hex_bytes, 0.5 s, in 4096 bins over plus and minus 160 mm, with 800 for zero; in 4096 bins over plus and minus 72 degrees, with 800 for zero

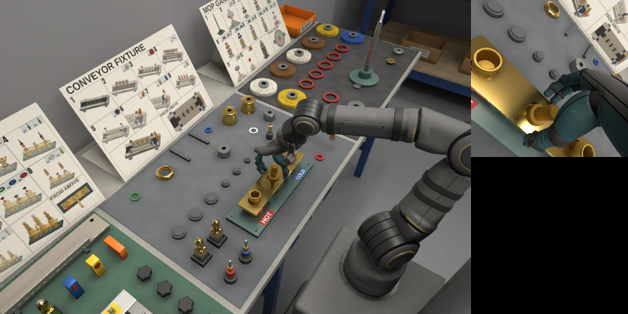R 96 701 619, 18 97 -13, -79 22 57, 55, tips 12 5 105, 20 73 105, 5 72 105. Base. Camera 779, 0 72 69, 100 1 0

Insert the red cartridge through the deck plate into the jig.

8008008008008008008458038348008017C88008007D3801800800800
